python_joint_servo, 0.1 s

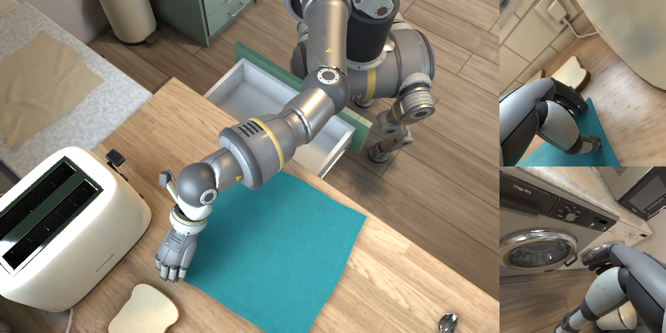R joints 136 17 -77 137 -115 115 -70, 549 22 910, 0 0 -100, 100 0 0, 81, tips 13 -10 103, 18 89 104, 3 89 105, -11 90 102, -24 88 86. L joints 8 99 38 54 79 -60 27, 635 775 925, 2 3 -100, -60 -80 -3, 39, tips 12 -13 105, 17 -65 105, 4 -66 105, -10 -66 102, -23 -67 92. Torso joints 61. Camera 481 965 1696, -1 -43 -90, -99 9 -4
right.servo_j([2.367, 0.303, -1.349, 2.392, -2.001, 1.999, -1.216])
right.gripper.move(0.081)
right.move_thumb(0.013, -0.010, 0.103)
right.move_index(0.018, 0.089, 0.104)
right.move_middle(0.003, 0.089, 0.105)
right.move_ring(-0.011, 0.090, 0.102)
right.move_little(-0.024, 0.088, 0.086)
left.servo_j([0.143, 1.725, 0.665, 0.942, 1.372, -1.044, 0.464])
left.gripper.move(0.039)
left.move_thumb(0.012, -0.013, 0.105)
left.move_index(0.017, -0.065, 0.105)
left.move_middle(0.004, -0.066, 0.105)
left.move_ring(-0.010, -0.066, 0.102)
left.move_little(-0.023, -0.067, 0.092)
torso.move(0.061)

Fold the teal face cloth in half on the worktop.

right.servo_j([2.368, 0.302, -1.348, 2.390, -2.001, 2.000, -1.217])
left.servo_j([0.152, 1.712, 0.664, 0.960, 1.354, -1.045, 0.475])
left.gripper.move(0.022)
left.move_thumb(0.014, -0.032, 0.101)
left.move_index(0.017, -0.056, 0.104)
left.move_middle(0.004, -0.062, 0.104)
left.move_ring(-0.010, -0.060, 0.102)
left.move_little(-0.023, -0.062, 0.092)
